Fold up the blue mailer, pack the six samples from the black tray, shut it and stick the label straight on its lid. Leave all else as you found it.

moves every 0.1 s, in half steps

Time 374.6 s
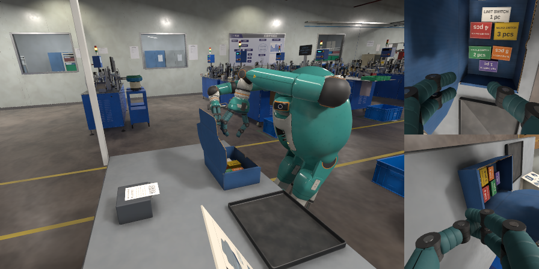C520 R520588535506567426506426434000t500502641i512500644m488500644e554551643 L531575456477597493593524528040t500529646i512472646m488472647e600529411

hold
hold
hold
hold
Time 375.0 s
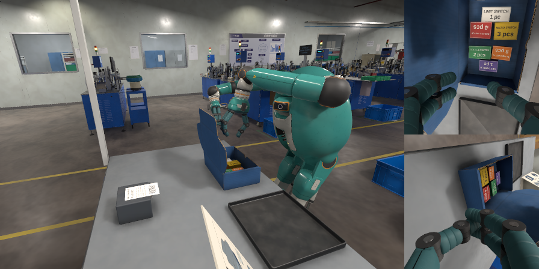C520 R520588535506567426506426433000t500502641i512500644m488500644e554551643 L531575456477597493593524528040t500529646i512472646m488472647e600529411

hold
R500498503 L498498504 B500501500
R498498507 L496498508 B499502501
R496500511 L494500509 B499504502
R496498515 L492500513500502500500 B499505503
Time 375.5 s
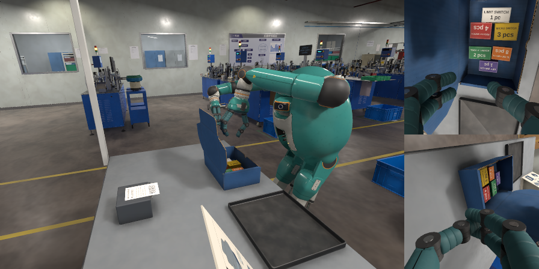C520 R520588535506567426506426433000t500502641i512500644m488500644e554551643 L531575456477597493593524529040t500529646i512472646m488472647e599529411

R494498519500502500500 L490500517 B498507503
R491500522 L488498521500502500500 B498508504
R492500523 L488498524 B498510504
R490498527500502500500 L486498528500502500500 B497511505
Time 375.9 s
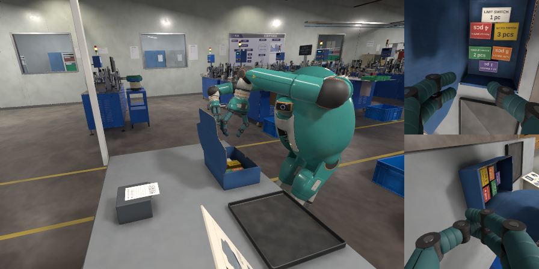C520 R520588535506567426506426434000t500502641i512500644m488500644e557551641 L530574456477597493593524528040t500529646i512472646m488472647e598530410

R489500533 L483500530500502500500 B496512505
R491498534500502500500 L482500533 B496512506
R490500537500502500500 L482498536500502500500 B497513507
R486500538500504500500 L479498538500504500500 B497514507
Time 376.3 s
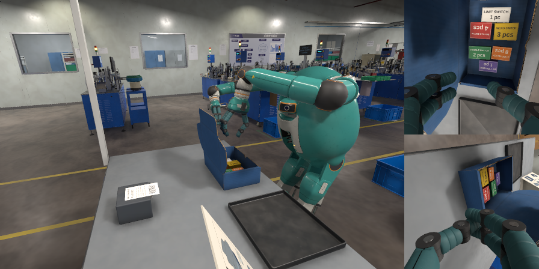C520 R520587535507567426506425434000t500502641i512500644m488500644e560550639 L531574456477597493593524529040t500529646i512472646m488472647e596531409

R484500539 L479500538 B496515507
R485498541500502500500e516488521 L480500540501502502500 B495516507
R489500543500502500500 L479498543501504502500 B495516507
R487500542500504500500 L478500541500504500500 B496516507
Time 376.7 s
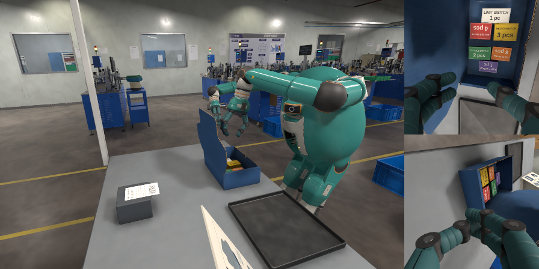C520 R520588535507567426506425434000t500502641i512500644m488500644e565548636 L531574456477597493593524529040t500529646i512472646m488472647e595532407

R485500544 L477500542 B496516508
R485500544500502500500 L475500544500504500500 B496516508
R487498542500502500500 L478500541 B496516507
R487498542500504500500 L480498540 B496515507
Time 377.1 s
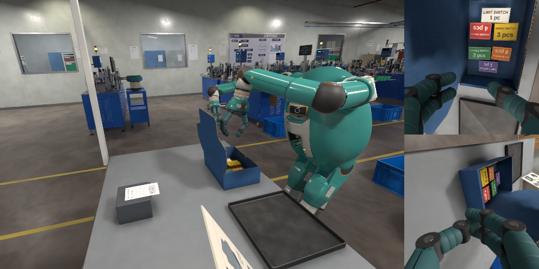C520 R520587535507567426506425434000t500502641i512500644m488500644e569547631 L530575456477597493593524528040t500529646i512472646m488472647e594532407

R487500540 L480500540498502501500 B496515507
R486502538500502500500 L479500538498504501500e477494530 B496514507
R488500534500502500500 L481500534e480492527 B496514506
R489500533 L484498532501502502500 B497513506
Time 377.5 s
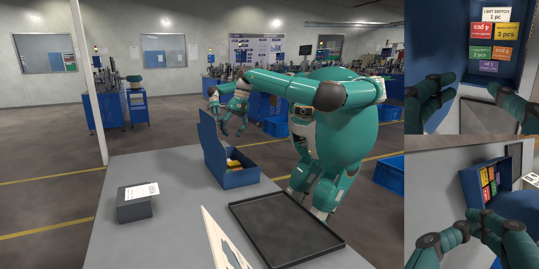C520 R520588535507566426506425434000t500502641i512500644m488500644e573546627 L530575456477597492593524528040t500529646i512472646m488472647e594531407

R489500533500502500500 L485500531 B497511506
R490500527500504500500 L483500528500502500500 B497510505
R492500526e509488508 L485500526500502500500 B497509504
R494500522 L490498523500502500500 B498508504
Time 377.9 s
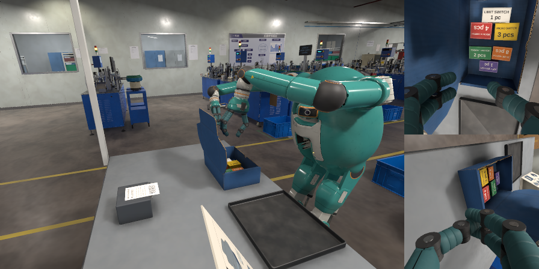C520 R520588535506566426506425434000t500502641i512500644m488500644e576545624 L530575456477597493593524529040t500529646i512472646m488472647e595531407

R493500518 L492500516500502500500 B498507503
R495502514 L494502512 B499505502
R497500510 L494500509 B499504502
R498500507500502500500
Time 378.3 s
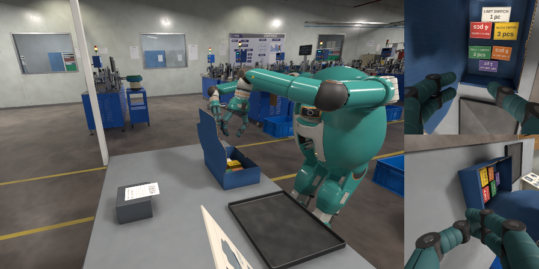C520 R520588535507566426506425434000t500502641i512500644m488500644e577544622 L531574456477597493593524529040t500529646i512472646m488472647e595531407

hold
hold
L498500501
hold
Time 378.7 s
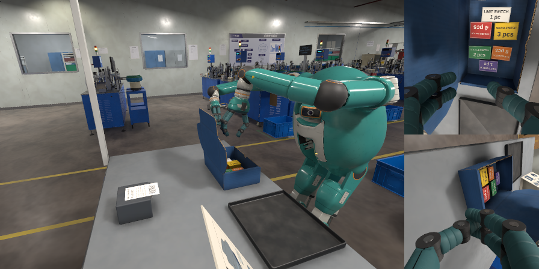C520 R520588535506566426506425434000t500502641i512500644m488500644e577544622 L531575456477597493593524529040t500529646i512472646m488472647e595531407

hold
L500490500
L498476501500500503500
L494460502498500504500
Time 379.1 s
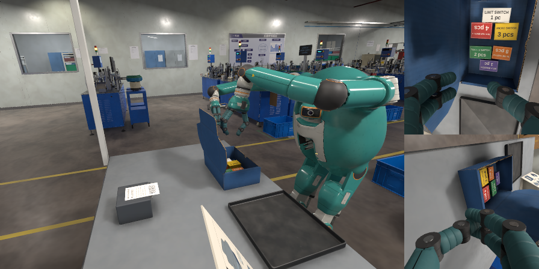C520 R520588535506566426506425434000t500502641i512500644m488500644e577544622 L530572456476597493592525529040t500529646i512472646m488472647e595530407

L492452503499500506500
L488448504499500506500
L486448501499500506500
L484450502498500504500
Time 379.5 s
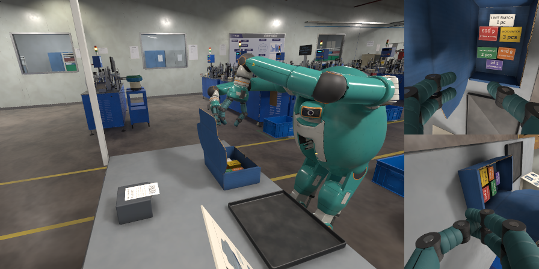C520 R520588535506567426506425434000t500502641i512500644m488500644e577544622 L528561456472596492591529528040t500529646i512472646m488472647e595525410

L481452502
L474450502500500500500
L468448501500500497500
L464456499502500496500
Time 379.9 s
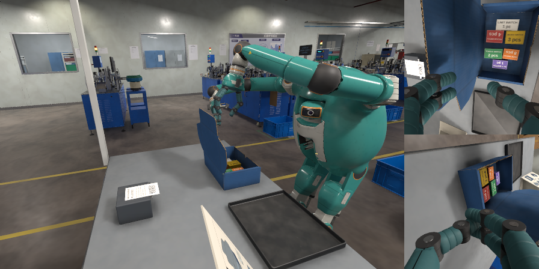C520 R520588535506567426506425434000t500502641i512500644m488500644e577544622 L523550457472596492591529528040t500529646i512472646m488472647e593518416

L460470497
L451486494499500498500
L445498493t500499500
L452508493
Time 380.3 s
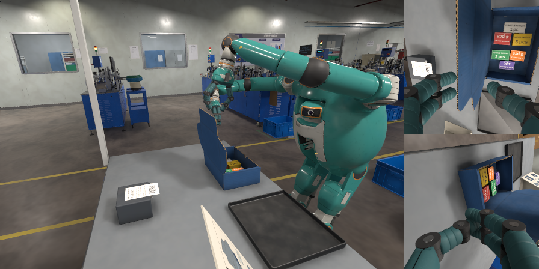C520 R520588535506567426506425434000t500502641i512500644m488500644e577544622 L513547456475596492592527528040t500529646i512472646m488472647e590515427

L466518495t500497500i500503500m500503500
L479534496t500496499
L489550498501500502500t500497500m500503500
L496546501m500501500
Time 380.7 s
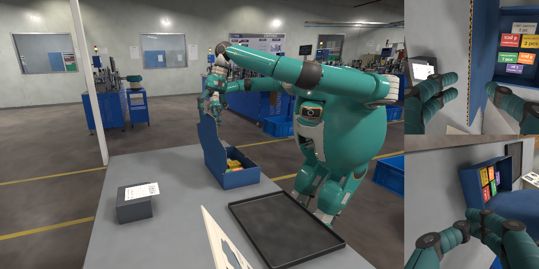C520 R520588535506567426506425434000t500502641i512500644m488500644e577544622 L507554455474596492592527528034t500526645i512474646m488475646e588518431

L498530501t500495499i500503499m500504499
L500514500t500499500i500501500m500501500
Lt500496499i500503500m500503500
Lt500500501i500500501m500500501
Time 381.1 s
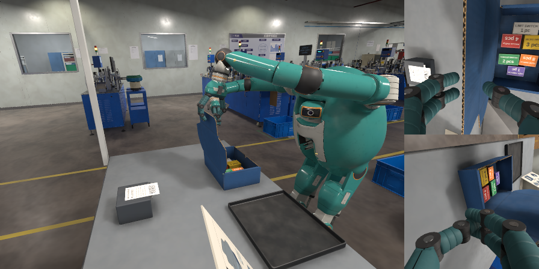C520 R520588535506566426506425434000t500502641i512500644m488500644e577544622 L507558455474596492592527528029t500523645i512477646m488477646e588521429

Lt500496500i500502500m500503500
Li500503500m500503500
Lt500495500i500505500m500505500
Lt500496500m500505500
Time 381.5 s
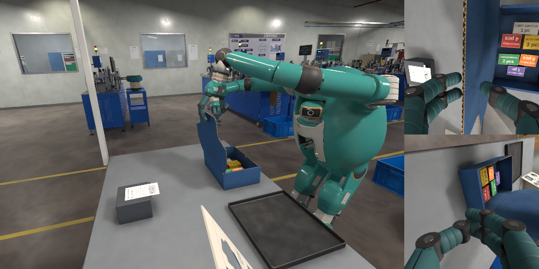C520 R520588535506566426506425434000t500502641i512500644m488500644e577544622 L507558455474596492592527528021t500519645i512480646m488480647e588521429

Lt500496500i500505500m500505500
Lt500496500i500505500m500505500
Lt500496500i500505500m500505500
Lt500496500i500505500m500505500
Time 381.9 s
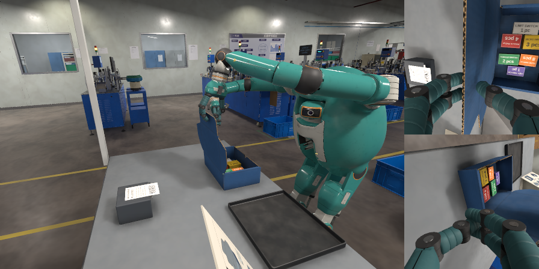C520 R520588535506566426506425434000t500502641i512500644m488500644e577544622 L507558455474596492592527528011t500514645i512485647m488486647e588521429

Lt500496500i500505500m500505500
Lt500496500i500505500m500505500
Lt500496500i500505500m500505500
Lt500496500i500505500m500505500
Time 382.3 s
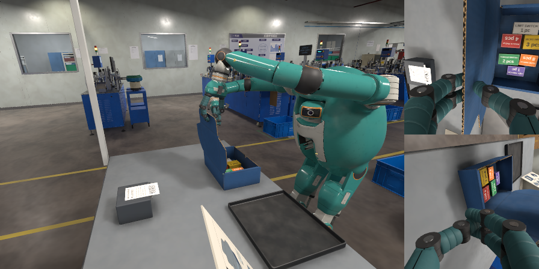C520 R520588535506566426506425434000t500502641i512500644m488500644e577544622 L507558455474596492592527528002t500510645i512490647m488491647e588521429

Lt500500501i500505500m500503500
Lt500497499i500503499m500504499
Lt500489494i500508496m500509495
Lt500481490i500513493m500514493
Lt500480488i500515492m500516492
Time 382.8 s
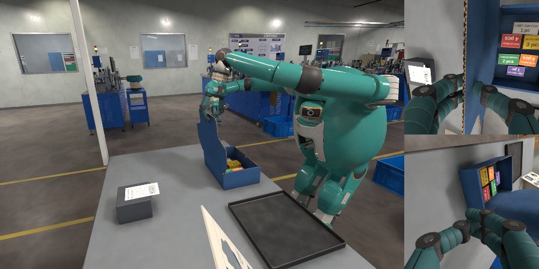C520 R520588535506566426506425434000t500502641i512500644m488500644e577544622 L507558455474596492592527528000t500508644i512493646m488493646e588521429

Lt500480489
hold
L501498502498500504500t500481490i500515493e504492489
L504498502496500511500
L507500502495500516500
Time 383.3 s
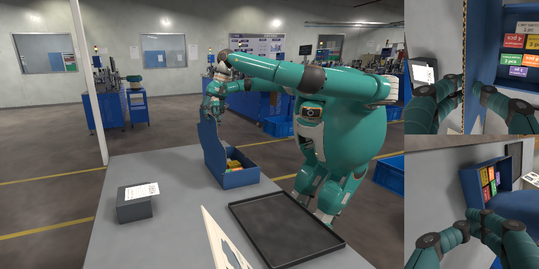C520 R520588535506566426506425434000t500502641i512500644m488500644e577544622 L508558455469595490591532528000t500508644i512493646m488493646e588520426

L512500503494500522500
L514500505492500523500
L514502505492500523500
L515502506494500525500
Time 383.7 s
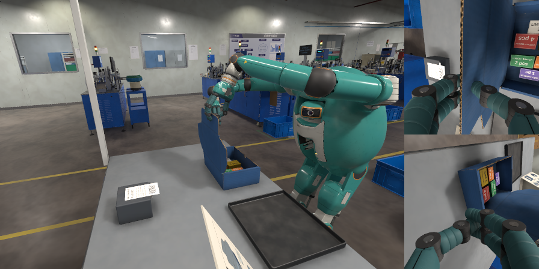C520 R520588535506566426506425434000t500502641i512500644m488500644e577544622 L510558456453587485583549525000t500507644i512492647m488493647e591522417

L516502505494500525500
L518504504492500523500
L519506506492500523500t500482490i500516492m500517491
L519508506492500523500
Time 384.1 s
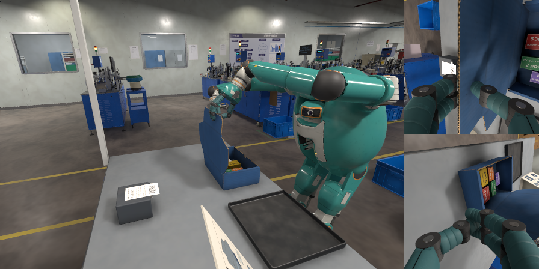C520 R520588535506566426506425434000t500502641i512500644m488500644e577544622 L513558457440578481575563523000t500507644i512492647m488492647e594524410

L519510506492500523500
L519512506492500523500
L519514506494500522500
L516516505494500522500t500484492i500518491m500519491
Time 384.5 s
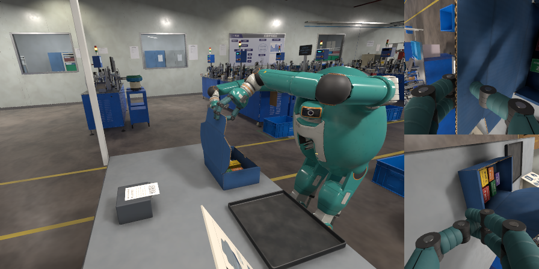C520 R520588535506566426506425434000t500502641i512500644m488500644e577544622 L518559458426563477561577519000t500506643i512491647m488491647e596526406

L516518505492500523500
L514520505492500523500e502512493
L512522503492500523500
L510526503491500522500t500486493i500520490m500521489
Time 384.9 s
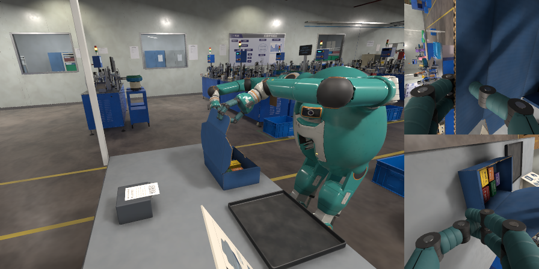C520 R520588535506566426506425434000t500502641i512500644m488500644e577544622 L521560459416547475545588514000t500505643i512490647m488490648e597529405

L510528503491500522500
L510532503493500520500
L510536503493500520500
L506532501494500515500t500489495i500522489m500522489
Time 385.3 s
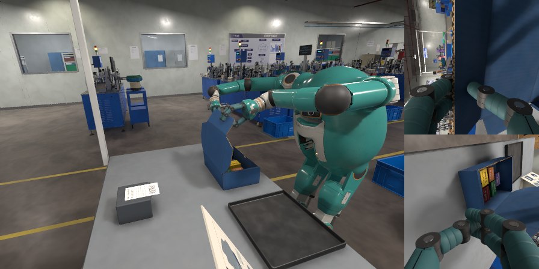C520 R520588535506567426506425434000t500502641i512500644m488500644e577544622 L524563460409531473529595509000t500503642i512489647m488489648e597534405

L500528500494500509500
L497522500t500491496m500524488
L497518500
hold
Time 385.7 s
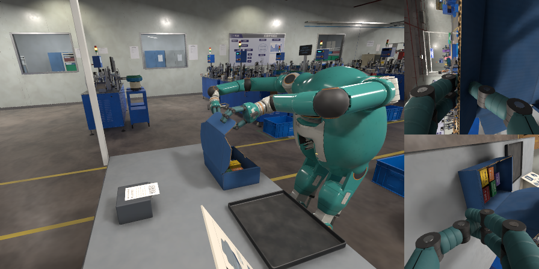C520 R520588535506567426506425434000t500502641i512500644m488500644e577544622 L524564460408527472525596508000t500504643i512490647m488490647e596536405

hold
hold
L497516500497498502500
L499520498496498508500
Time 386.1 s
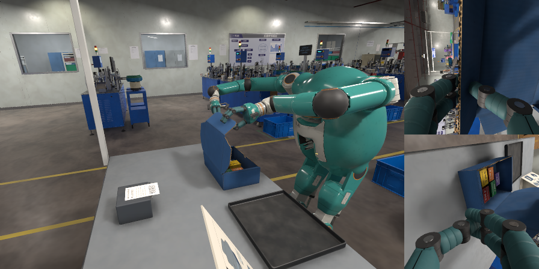C520 R520588535506566426506425434000t500502641i512500644m488500644e577544622 L524565460407524472523597507000t500504643i512490647m488491647e596537406

L500528500495500514500e496518508
L500532500492500519500
L497532500491498522500
L497532500491498522500
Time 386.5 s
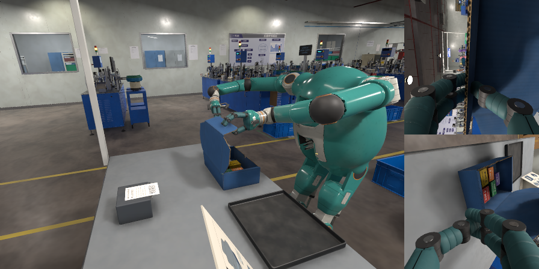C520 R520588535506567426506425434000t500502641i512500644m488500644e577544622 L524569461405508470507600502000t500505644i512491647m488491647e595541408

L497532500491500522500
L496532498492500523500
L495532496492500523500t500487494i500519490m500520489e496530518
L493532498491498522500
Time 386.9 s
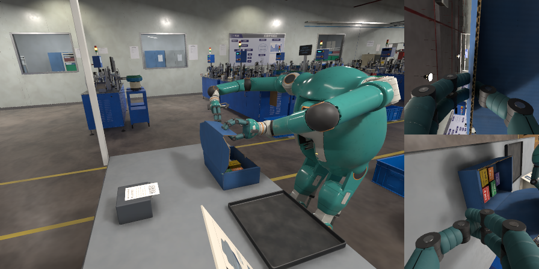C520 R520587535506566426506425434000t500502641i512500644m488500644e577544622 L524573460405488471489599497000t500507645i512492646m488492647e594548410

L492528496493498520500
L490530497493500518500
L490524497494500515500t500485492i500518491
L493520498494500509500
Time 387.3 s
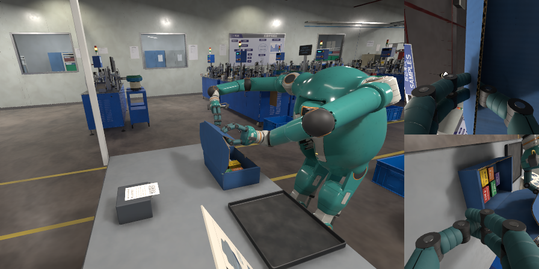C520 R520588535506567426506425434000t500502641i512500644m488500644e577544622 L523576460408474472475597492000t500507645i512492646m488492647e594554414

L496516498
hold
hold
hold
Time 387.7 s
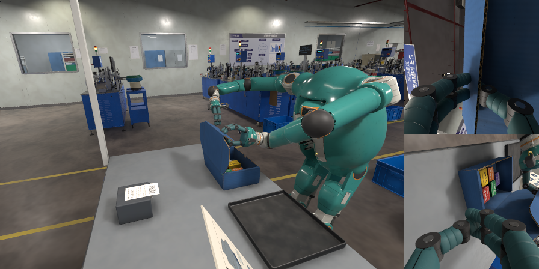C520 R520587535506567426506425434000t500502641i512500644m488500644e577544622 L523577460408473472474596492000t500508645i512492646m488492646e594555414

L499504498502498493500
L499496498503498488500
L499484498506498481500
L499476498506498475500e501462484
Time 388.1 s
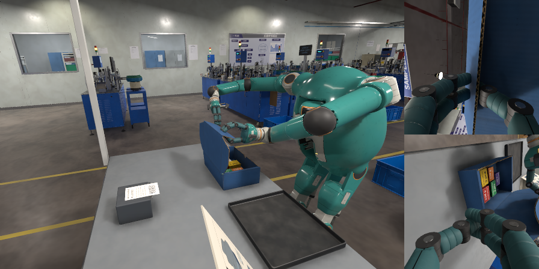C520 R520588535506566426506425434000t500502641i512500644m488500644e577544622 L523574460406482471483598495000t500508645i512493646m488493646e594552413

L500474497507498472500e500458483
L498472497507498472500e502460483
L495474496508498471500e506462481
L494470495508500471500
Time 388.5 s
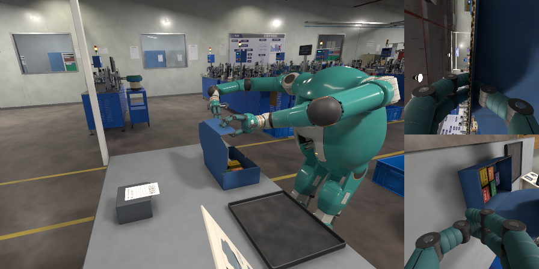C520 R520587535506566425506425434000t500502641i512500644m488500644e577544622 L522569460405504470504600501000t500507645i512493646m488493646e595544409

L495480496508500477500
L496484498505500484500
hold
L497496500
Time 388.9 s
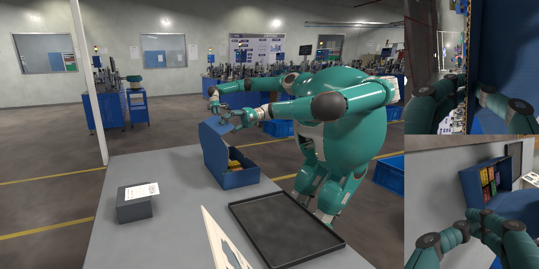C520 R520588535506566426506425434000t500502641i512500644m488500644e577544622 L521566459406515470514599504000t500507644i512493646m488493646e596539407

hold
hold
Lt500489495i500513494m500514493
Lt500496498i500505498m500505498
Lt500501500i500499500m500499500
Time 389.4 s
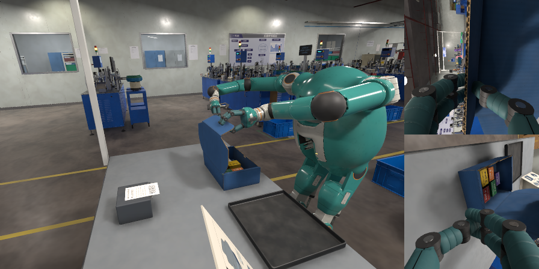C520 R520587535506566426506425434000t500502641i512500644m488500644e577544622 L521566459406515470514599504000t500507644i512492646m488493646e596539407

Lt500502500i500498500m500498500
Lt500503500i500497500m500497500
Lt500504500i500496499m500497499
Lt500513500i500488499m500488499
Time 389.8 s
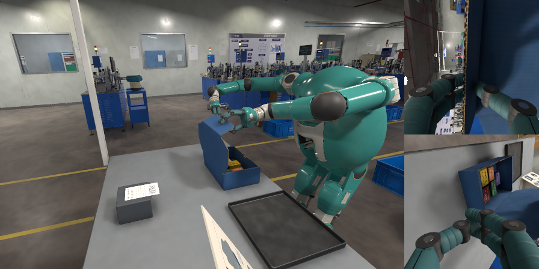C520 R520588535506566426506425434000t500502641i512500644m488500644e577544622 L521566459406514470514599504004t500511645i512489647m488489647e596539407

Lt500516501i500485500m500485500
hold
hold
Lt500503500
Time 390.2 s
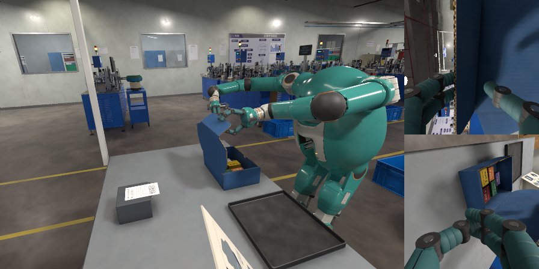C520 R520588535506566426506425434000t500502641i512500644m488500644e577544622 L521566459406514470514599504033t500526645i512475647m488475647e596539407

hold
hold
hold
R497500500499504496500t500510494i500490495m500490494 L514498505
R494498499500508490500t500512493i500489494m500488494 L528496511502500499500
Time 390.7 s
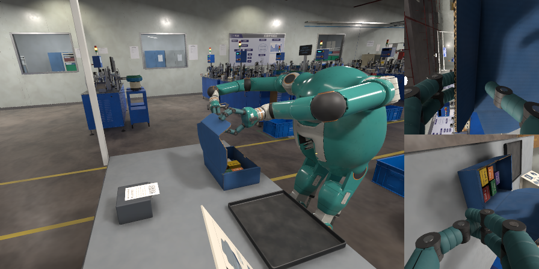C520 R519588535506566425503425434000t500502641i512500644m488500644e577544621 L523566460406514471514599504035t500527645i512474647m488474647e596539407

R493496498498512484500t500506496i500494496m500493496 L547492513505500496500e500494497
R492494496499516478500t500496501i500502500m500502500 L559490509511502494500e508492487
R491494494499518476500t500486504i500511502m500511502 L559490496517506490500e521494467
R488492494496518475500t500488504i500509502m500508502 L548494481523508488500e533494451
